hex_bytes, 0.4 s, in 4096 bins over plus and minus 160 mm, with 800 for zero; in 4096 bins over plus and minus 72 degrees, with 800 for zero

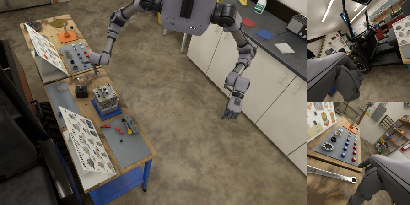R -353 1190 1247, 0 100 1, -18 -1 98, 70, tips 15 -12 123, 26 103 125, 5 44 74, -11 40 66, -27 38 59. L 499 987 692, -22 94 -28, 31 34 89, 0, tips 21 -44 80, 20 -47 125, 5 -44 74, -11 -40 66, -27 -37 60. Base. Camera 1256, 7 78 62, 100 -9 0

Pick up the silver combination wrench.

800800800800800800442800800800800800800800800800800800800800800800800800800800800800FFF8008008008008008008008008008008008008008008006084348A9
